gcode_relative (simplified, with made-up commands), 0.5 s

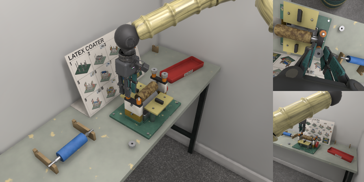R 746 -299 177, 1 0 -100, 31 95 0, 24. Base. Camera 432 396 792, 29 -72 -63, -93 -37 0

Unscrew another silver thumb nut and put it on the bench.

G91 G1 X0.9 Y0.1 Z0.9 A0.1 B0.0 C-18.1 S36.2
